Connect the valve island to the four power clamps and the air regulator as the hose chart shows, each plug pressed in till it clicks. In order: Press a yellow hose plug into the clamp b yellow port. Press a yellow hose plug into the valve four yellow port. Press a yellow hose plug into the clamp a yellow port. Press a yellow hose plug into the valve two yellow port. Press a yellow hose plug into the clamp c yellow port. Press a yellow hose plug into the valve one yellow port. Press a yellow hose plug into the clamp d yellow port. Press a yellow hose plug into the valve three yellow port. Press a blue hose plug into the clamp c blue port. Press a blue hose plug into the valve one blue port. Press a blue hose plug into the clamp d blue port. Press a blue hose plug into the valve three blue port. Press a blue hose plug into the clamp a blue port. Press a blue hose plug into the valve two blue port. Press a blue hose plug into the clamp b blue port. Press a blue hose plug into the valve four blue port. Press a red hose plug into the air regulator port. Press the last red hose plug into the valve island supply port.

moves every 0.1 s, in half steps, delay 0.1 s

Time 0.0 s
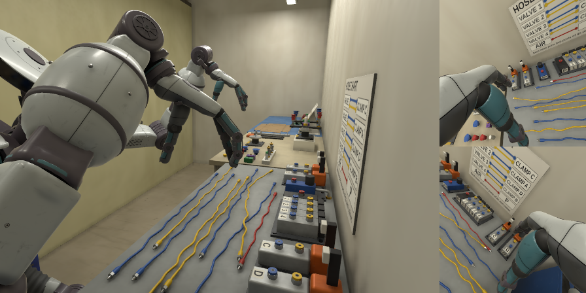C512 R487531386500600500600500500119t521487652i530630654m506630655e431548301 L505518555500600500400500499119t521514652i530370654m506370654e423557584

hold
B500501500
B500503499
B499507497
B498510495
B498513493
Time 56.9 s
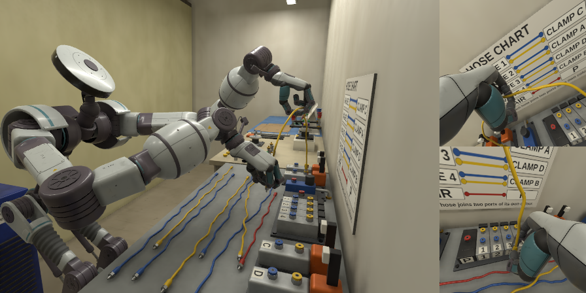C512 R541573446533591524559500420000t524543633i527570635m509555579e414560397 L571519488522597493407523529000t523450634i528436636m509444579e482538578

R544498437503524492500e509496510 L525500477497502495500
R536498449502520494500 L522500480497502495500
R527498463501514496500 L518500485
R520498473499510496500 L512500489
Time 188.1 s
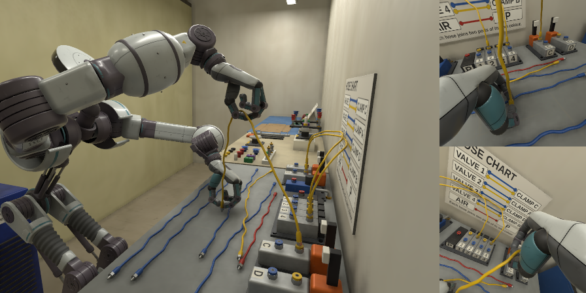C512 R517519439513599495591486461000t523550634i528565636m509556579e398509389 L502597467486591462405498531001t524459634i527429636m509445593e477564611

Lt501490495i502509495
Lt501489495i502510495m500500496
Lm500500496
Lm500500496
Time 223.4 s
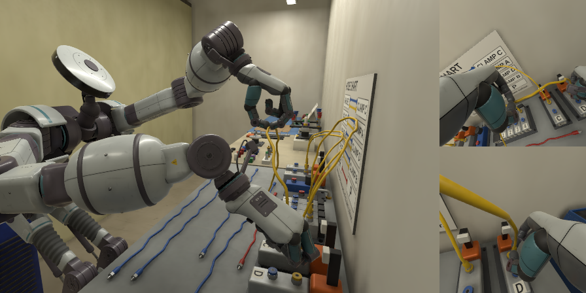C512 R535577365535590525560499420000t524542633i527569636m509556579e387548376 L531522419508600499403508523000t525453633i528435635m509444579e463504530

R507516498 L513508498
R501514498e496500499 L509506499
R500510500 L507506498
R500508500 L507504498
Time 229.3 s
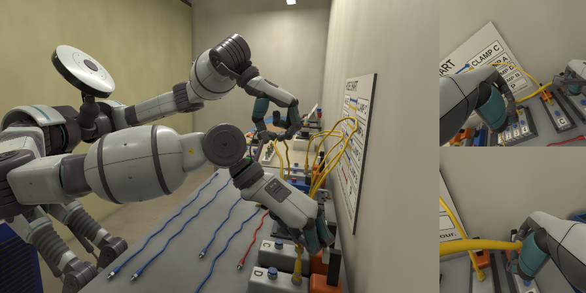C512 R541572370536590525560499420000t524545633i527571635m509554593e391545379 L535531420509600498403509523000t525453633i528435636m509444579e466509533

Rt500503500i500496500 L489562520
R498498499t500504500i500496500 L488574523
Rt500504500i500496500 L487580525e527534545
R499496502t500504500i500496500 L487582527499500502500
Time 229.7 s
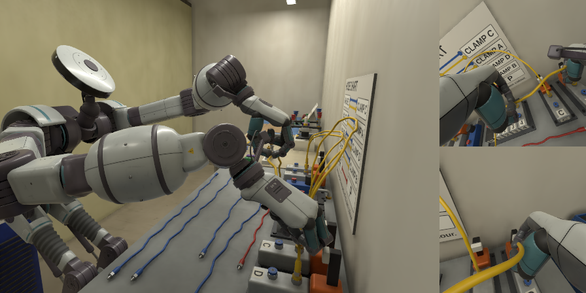C512 R540571370536590525560499420000t524548633i528567635m509554593e391545378 L533544424510600498403510523000t525453633i528435636m509444579e472516543

R499496502t500504500i501496499 L487574525
R497496501t500504500i501495499 L490566522
R496498501t501505500 L492552516
R496496501t500506499 L494542513e508518520
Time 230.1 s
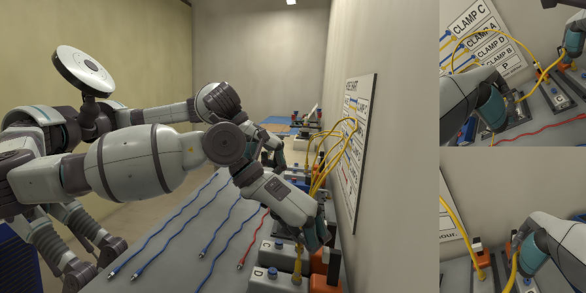C512 R540571370536590525560499420000t524550634i528565636m509554593e391544378 L530560430509600498403510523000t525453633i528435636m509444579e476523550

Rt500502498i500498498 L495528509e505510510
Rt501504497i501495497m500500498 Le501502503
Rt501506496i501493496m500499496
Rt502508496i502492496
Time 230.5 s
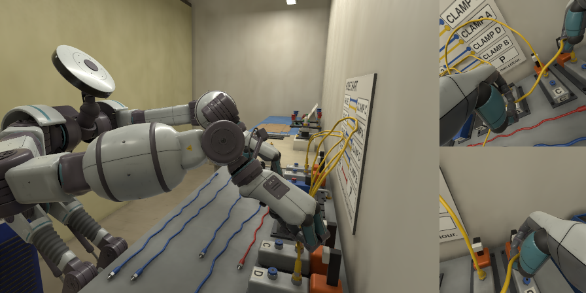C512 R540570370536590525560499420000t524550634i528565636m509554592e391544378 L530564431509600498403509523000t525453633i528435636m509444579e477524552

Ri501493496m500500496
Rm500500496
Rm500500496 L500500500
R498496499m500500496
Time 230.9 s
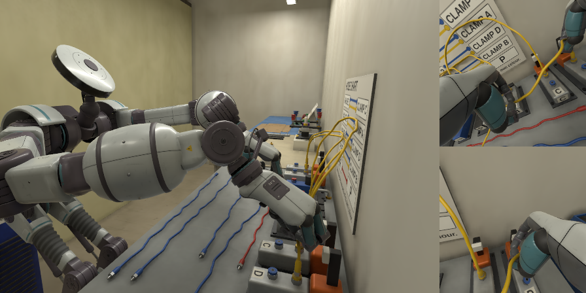C512 R540570370536590525560499420000t524550634i528565636m509554586e391544378 L530565431509600498403509523000t525453633i528435636m509444579e477524552

Rm500500496
Rm500500496
Rm500500496
Rm500501497
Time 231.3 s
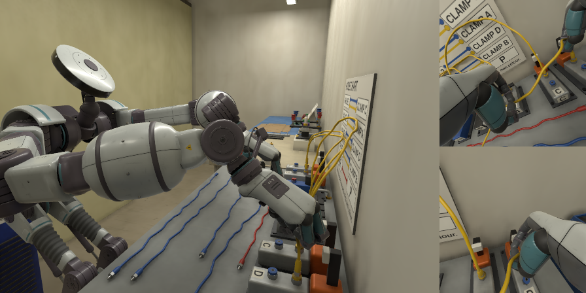C512 R539570370536590525560499420000t524550634i528565636m509554582e391544378 L529565431509600498403509523000t525453633i528435636m509444579e477524552

hold
Rm500502499
Rm500501499
Rm500501499
hold
R499498502 L499498502t500495497i501505497
R496488507497498501500 L502488507t500500499i500499499m500501504
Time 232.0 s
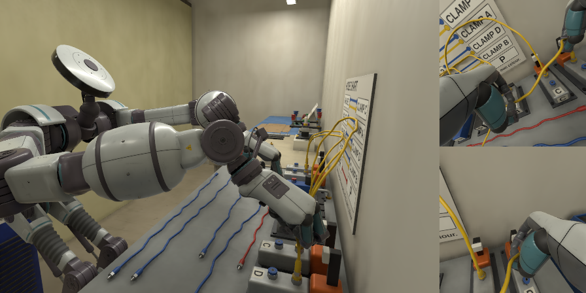C512 R539570370536590525560499420000t524550634i528565636m509556579e391544378 L529565431509600498403509523000t525453633i528435636m509444579e477524552

R491476514495496503500 L503480516t500508500i499489500m500502509
R489462521495494503500 L499478529499504502500t499512501i498484499m500501509
R484452528492490504500 L492482544501510503500t499511501i498485500m500500508
R482442536490488505500 L485488558501516503500t500506500i499492500m500500507
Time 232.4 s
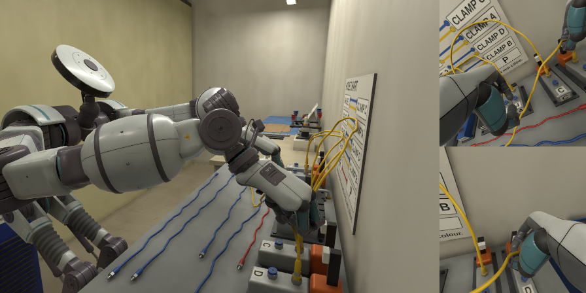C512 R537563374533592523563497423000t524550634i528565636m509556579e390541378 L529561437508600498404508526011t524464634i526420635m509446588e478523559

R480432542488486504500e494464498 L476496570501520503500e514502591
R474420552487484506500e494458500 L469504580503524505500e512504601
R467416561485484508500e497458501 L464508589502526507500e508512608
R463426566485482508500e494462500 L461510590502528507500e503516609
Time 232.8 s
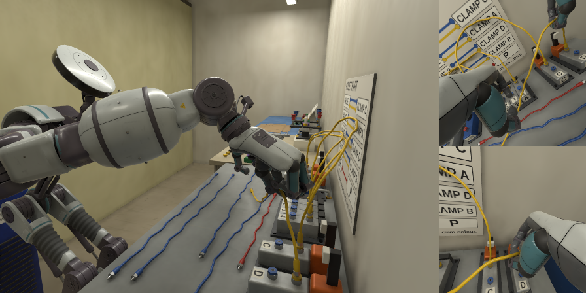C512 R531548384527595517572492431000t523550634i528565636m509556579e388533377 L523561453506600498410506542013t524465633i526418635m509446593e481524580

R462436569485482508500 L463514591502528507500e499520609
R461442573482480509500 L464514589502528507500e494522606
R459446577482480509500 L462518587504528508500e490522600
R459444577484480509500 L466530577504526508500e488524587
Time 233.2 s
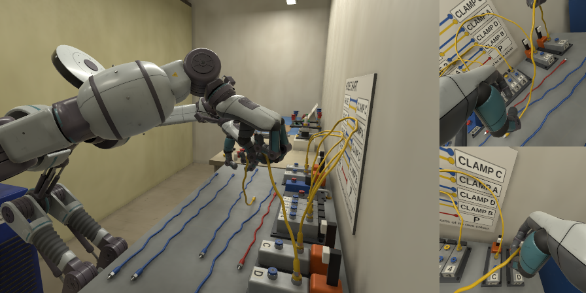C512 R522535400521598507581487443000t523550634i528565636m509556579e387526377 L514564472503600499420503561013t524465633i526418635m509446593e480529603

R459448573484482509500 L472548558503520505500e489534570
R466456564487484508500 L482560530501512504500e494532536
R471462554489486507500 L491562508
R477472543490488505500 L497558497501502503500
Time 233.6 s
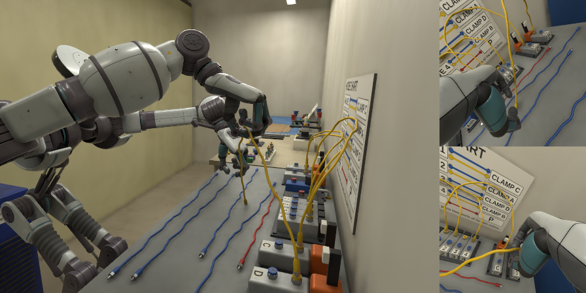C512 R514525414515599498588486455000t523550634i528565636m509556579e387519379 L510576480501600499427501568013t524465633i526418635m509446593e478535613

R480476533492490504500 L497546495
R485482527494494504500 L497532495
R490484518497496503500 L499520497
hold
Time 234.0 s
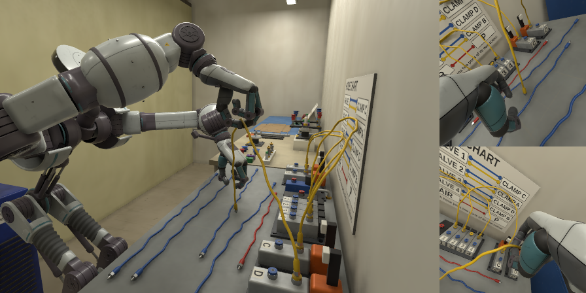C512 R511521420513599494591486461000t523550634i528565636m509556579e388517380 L510584479500600500427500569013t524465633i526418635m509446593e479540612

R499496504
hold
hold
hold
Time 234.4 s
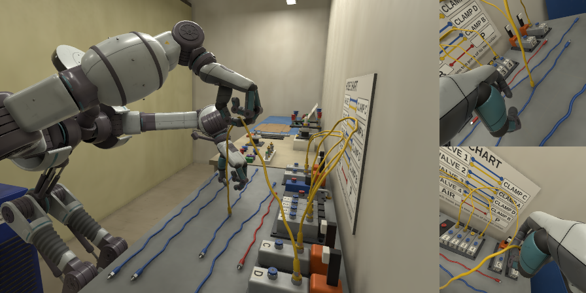C512 R511521420513599495591486461000t523550634i528565636m509556579e388517380 L510584479500600500427500569013t524465633i526418635m509446593e479540612

hold
hold
L499506489496494501500
L500514475491488501500
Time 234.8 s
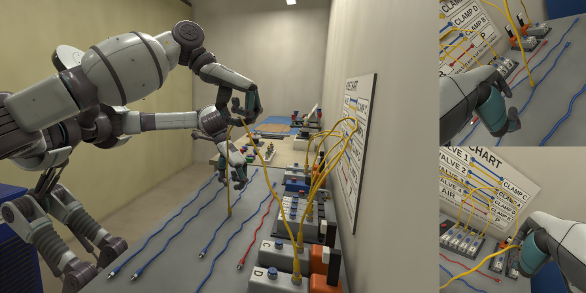C512 R511521420513599495591486461000t523550634i528565636m509556579e388517380 L510584478500600498426501567013t524465633i526418635m509446593e479540612

L500522462487484502500e506518477
L501526454484480503500e506522475
L502532450482476502500e507530466
L501532448482476502500
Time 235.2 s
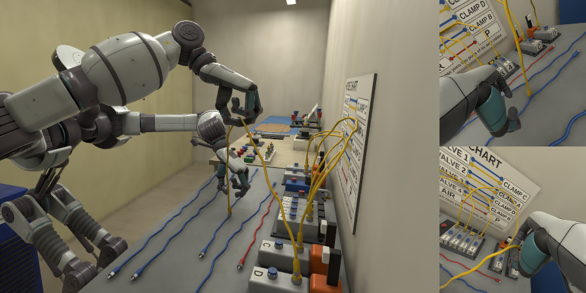C512 R511521420513599495591486461000t523550634i528565636m509556579e388517380 L510590468498599487417506555013t524465633i526418635m509446593e480545606

L496532450485482501500
L490530454490488499500
L489524465
L489516475
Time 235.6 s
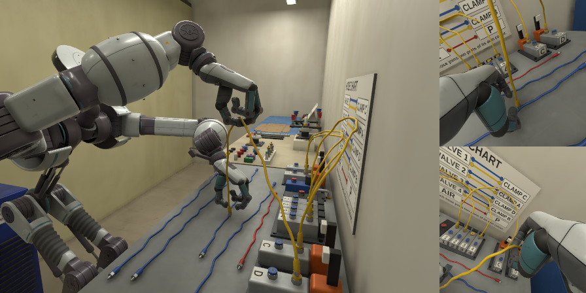C512 R511521420513599495591486461000t523550634i528565636m509556579e388517380 L509596458499598480412509546013t524465633i526418635m509446593e481552598

L495508490
hold
hold
hold
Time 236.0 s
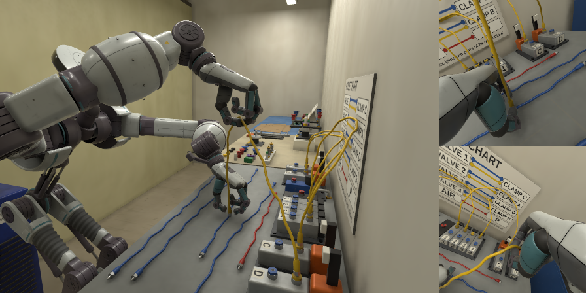C512 R511521420513599495591486461000t523550634i528565636m509556579e388517380 L508597457500598480412509546013t524465633i526418635m509446593e481553597

L498500499t500498500i500502500
Lt500495500i501505500
L499500502
Li501505500e500494500
Li500505500
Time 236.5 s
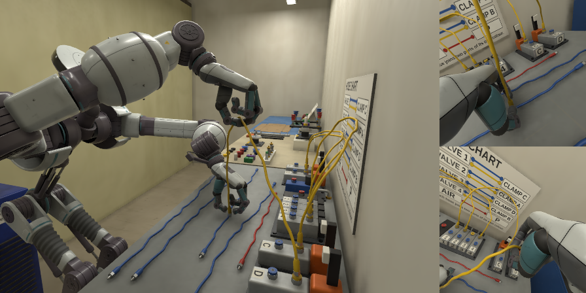C512 R511521420513599495591486461000t523550634i528565636m509556579e388517380 L508597457500598480412509546007t525461633i527422635m509446593e481552597

Li500505500
Lt499498500i500505500
Lt500497500i501505500
L500500500t500496500i501505500
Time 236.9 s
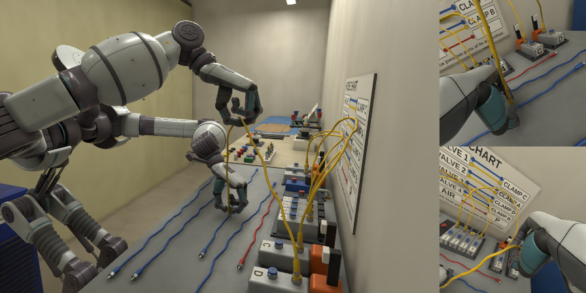C512 R511521420513599495591486461000t523550634i528565636m509556579e388517380 L508597457500598480412509546002t524460633i527428635m509446593e481552597

Lt500500499i500501500
Lt500496498i500503498m500500498
Lt501492495i501507495m500501496
Lt501489495i502510494
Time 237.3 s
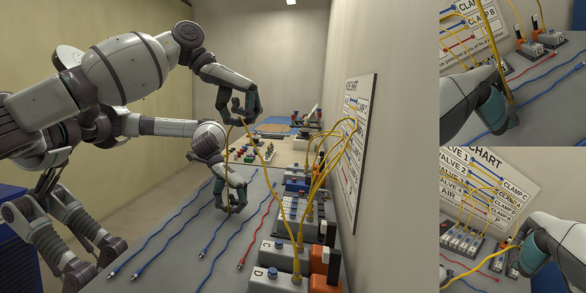C512 R511521420513599495591486461000t523550634i528565636m509556579e388517380 L508597457500598480412509546000t524458633i527430635m509446591e481552597

Li502509495m500500496
Lt501489496i502510495m500500496
Lm500500496
Lm500500496
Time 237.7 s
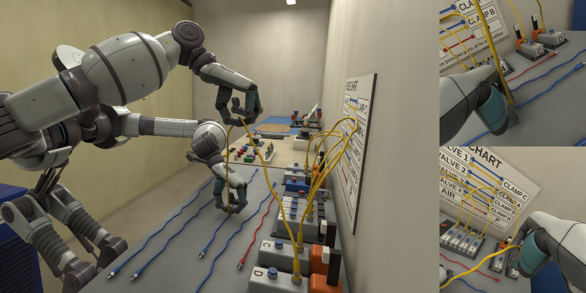C512 R511521420513599495591486461000t523550634i528565636m509556579e388517380 L508597457500598480412509546000t524457633i527430635m509446587e481552597

Lt502490496m500500496
hold
Lm500500496
hold
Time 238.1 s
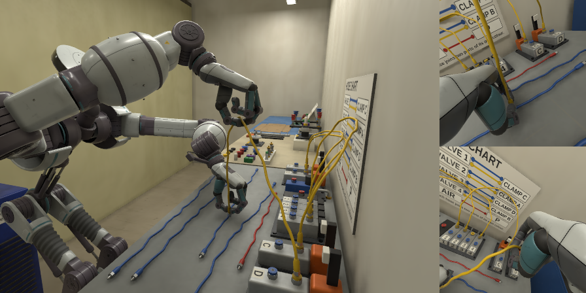C512 R511521420513599495591486461000t523550634i528565636m509556579e388517380 L508597457500598480412509546000t524457633i527430635m509446583e481552597

hold
Lm500498498
hold
hold
R509496497 L503484499499498502500
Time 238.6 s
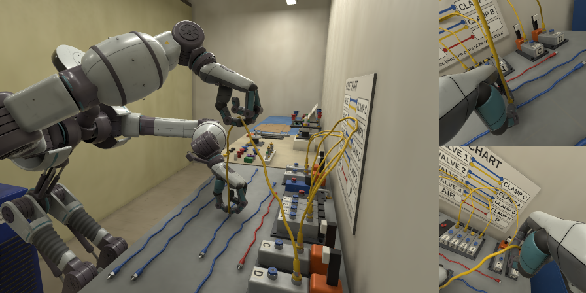C512 R511521420513599495591486461000t523550634i528565636m509556579e388517380 L508597457500598480412509546000t524457633i527430635m509444579e481552597

R520492490499498497500 L507466498499496502500
R530490485499498496500 L514446496497496501500e503470492
R537486479499498496500 L519436494497494501500e503464491
R545484473497496495500e517492512 L534428488497488503500e503464478
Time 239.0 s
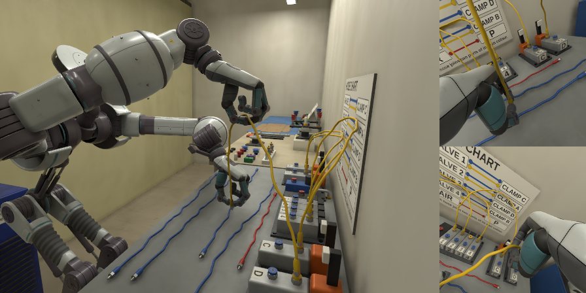C512 R518518416515599494591484463000t523550634i528565636m509556579e391517382 L511585456499598478410509542000t524457633i527430635m509444579e482547595

R554482472496496492500e520490515 L554430482494482504500e503470472
R561482468496496492500e527494520 L576448475491476508500e503480461
R565482465498494493500e530496523 L590472471490472509500e503494448
R562482466498494493500 L597484469489470507500e501498446
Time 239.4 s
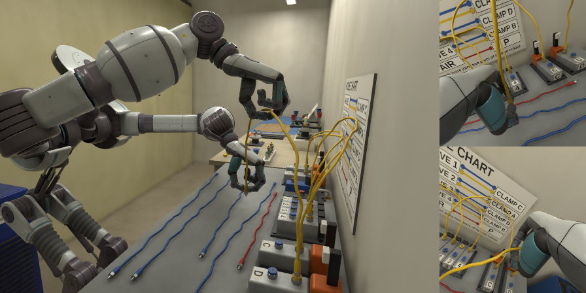C512 R532514409519598493592480467000t523550634i528565636m509556579e397514387 L528575450497596471403504524000t524457633i527430635m509444579e482542587

R554486470496496492500 L592492470490472505500e500500449
R544486477496498492500 L577492473490476505500e499500453
R535488482498498493500 L561494481492480504500
R526488486t501504498i500498498 L547494486494484500500
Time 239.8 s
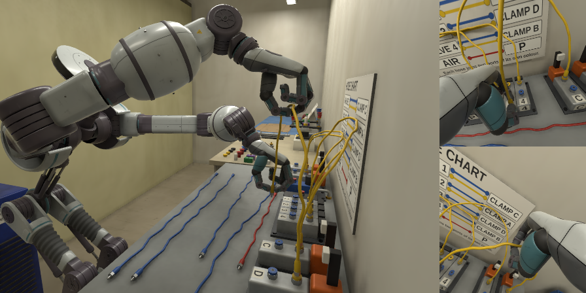C512 R540511404523597493592476469000t523550634i528565636m509556579e403513391 L543573445497594466400500509000t524457633i527430635m509444579e482542576

R518494489499498496500t501507496i501493496m500499502 L533498490496488499500
R510498495m500500501 L517500493498494499500
L505500497
R500500500m500501499
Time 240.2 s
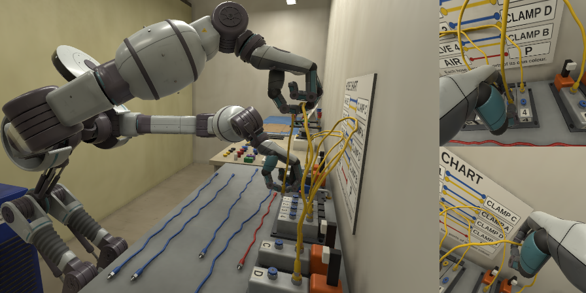C512 R543510403525597493592474470000t523550634i528565636m509556580e404514392 L548573444499593464400500504000t524457633i527430635m509444579e482543572

hold
Rt502507497
hold
hold
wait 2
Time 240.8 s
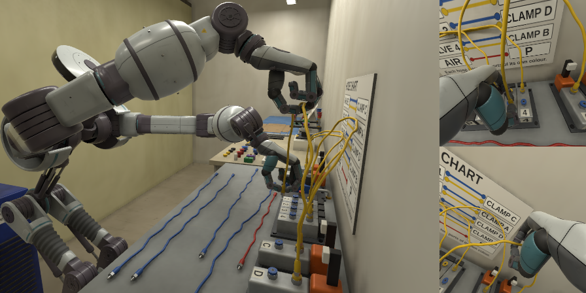C512 R543510403525597492592474470000t523550634i528565636m509556579e404514392 L547573444499593464400501504000t524457633i527430635m509444579e482543572

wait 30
Lt503491496i502511494
hold
hold
hold
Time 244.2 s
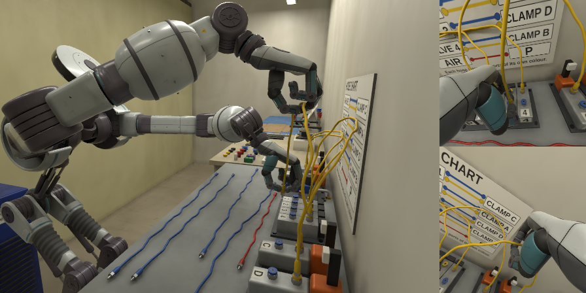C512 R543510403525597492592474470000t523550634i528565636m509556579e404514392 L547573444499593464400501504000t525457633i527430635m509444579e482543572

hold
hold
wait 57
Lt501491497
hold
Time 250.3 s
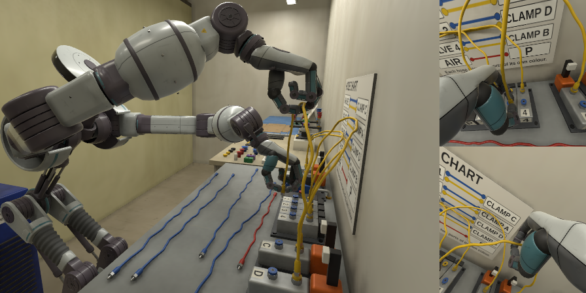C512 R543510403525597492592474470000t523550634i528565636m509556579e404514392 L547573444499593464400501504000t525457633i527430635m509444579e482543572

hold
hold
hold
hold
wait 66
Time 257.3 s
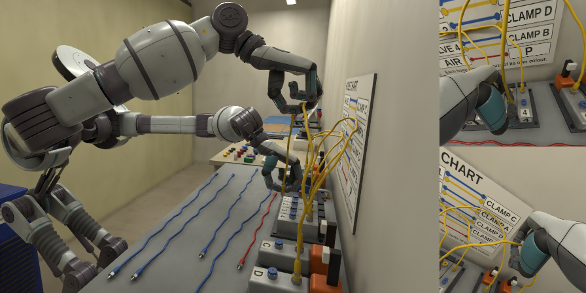C512 R543510403525597492592474470000t523550634i528565636m509556579e404514392 L547573444499593464400501504000t525458633i527430635m509444579e482543572

R513502498 L516500491
R527506494 L534502482
R539514492 L547506474502500501500e494494449
R543516491 L556506470e492490442
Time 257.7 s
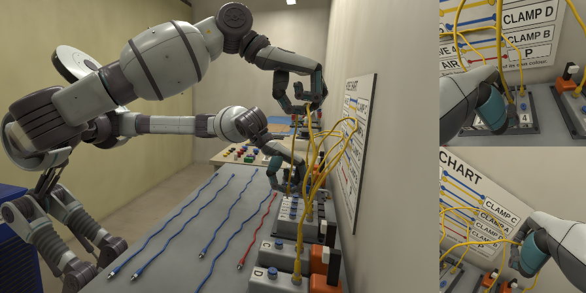C512 R549512401524597493592475470000t523550634i528565636m509556579e408514396 L555574440498593465400499504000t525458633i527430635m509444579e481542566

R546514490 L563506481e492494449
R545512492 L564512498
R540508494 L552514513
R532508498 L535520520t501488495
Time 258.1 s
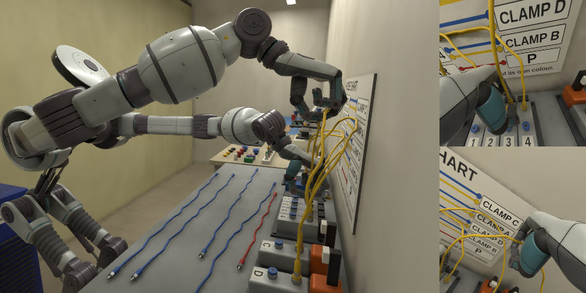C512 R557514400524597493592475470000t523550634i528565636m509556579e415514403 L566576439498594465400499504000t525458633i527430635m509444579e480542557

R522506497 L520520517
R516504497 L508518507
R511504498 L502516501501500498500
R508502496 L500514500
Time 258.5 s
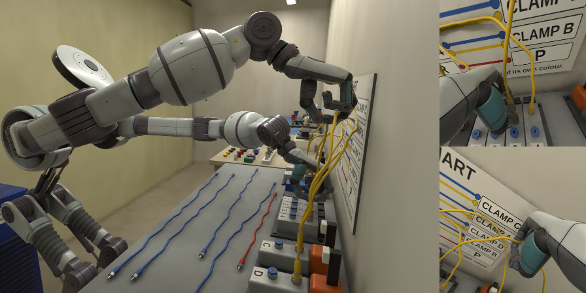C512 R562516399525597493592474470000t523550634i528565636m509556579e419514407 L569580441499594465400500504000t524457633i527430635m509444579e480545558

R507502498 L498512499
R506502500 L500510500
R504502499 L502508501
R504502499 L500510500
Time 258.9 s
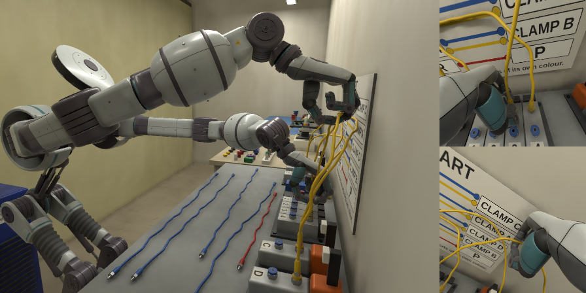C512 R562516399525597492592474470000t523550634i528565636m509556579e420514408 L569581441499594465400501504000t524457633i527430635m509444579e480546558

hold
hold
hold
L503506499
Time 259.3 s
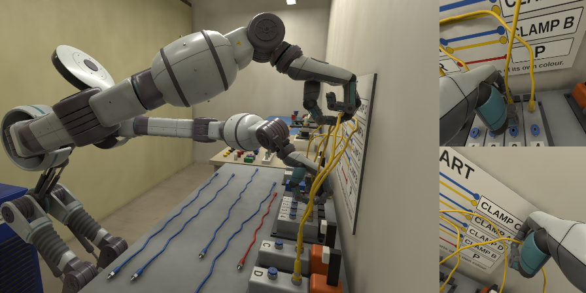C512 R563516399525597492592474470000t523550634i528565636m509556579e420514408 L569581442499594465400501504000t524457633i527430635m509444579e480546559

hold
hold
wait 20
L502508501t502486494i503513493
L502512501t502485493i503514492
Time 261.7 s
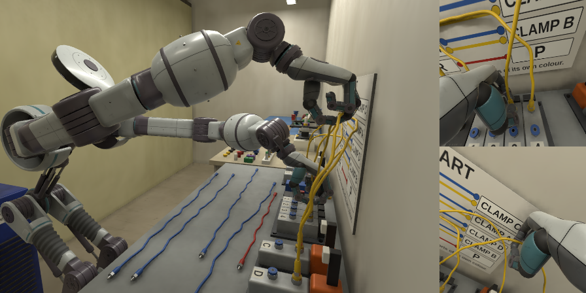C512 R563516399525597492592474470000t523550634i528565636m509556579e420514408 L569581441499594465400501504000t524457633i527430635m509444579e480546559

L503518499
L503522499
L503526499
L504530499
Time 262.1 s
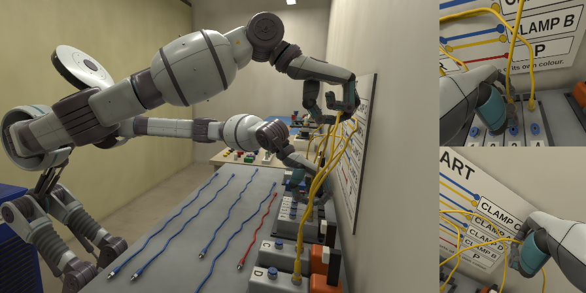C512 R562515399525597492592474470000t523550634i528565636m509556579e420514408 L568583442499594465400501504000t523456632i533432635m509444579e480547559

L504530499
R505504497 L504528499
hold
hold
